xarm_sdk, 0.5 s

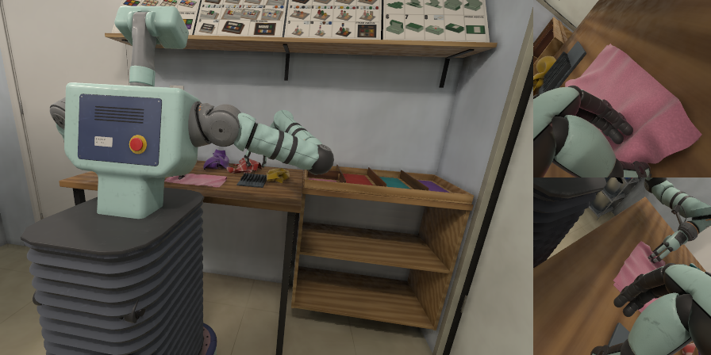R 380 -281 920, 0 0 -100, 0 100 0, 44, tips 12 11 104, 18 67 105, 3 68 105. L 448 107 813, 0 -1 -100, 2 100 -1, 30, tips 13 -17 104, 18 -60 105, 3 -61 105. Base. Camera -650 -471 1158, 95 13 -27, 15 -99 6
right.set_servo_cartesian([379.8, -281.0, 920.2, 179.9, 0.0, -179.8])
right.set_gripper_position(459)
right.move_thumb(12.1, 11.4, 104.2)
right.move_index(18.0, 67.4, 105.3)
right.move_middle(3.1, 67.6, 105.3)
left.set_servo_cartesian([448.0, 106.9, 812.7, -179.6, -0.1, 179.1])
left.set_gripper_position(318)
left.move_thumb(12.8, -17.3, 104.4)
left.move_index(17.6, -59.6, 105.3)
left.move_middle(3.4, -60.5, 105.1)
base.move(0.0, 0.0, 0.0)

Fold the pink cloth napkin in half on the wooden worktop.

right.set_servo_cartesian([380.1, -281.3, 920.0, 179.8, 0.0, -179.8])
right.move_thumb(12.3, 11.9, 104.2)
right.move_index(18.0, 67.6, 105.4)
right.move_middle(3.2, 68.1, 105.3)
left.set_servo_cartesian([448.1, 104.5, 811.1, -179.8, -0.1, 179.1])
left.set_gripper_position(140)
left.move_thumb(14.1, -31.9, 101.1)
left.move_index(17.9, -50.3, 103.0)
left.move_middle(3.9, -55.8, 103.9)
base.move(0.1, 0.0, 0.0)
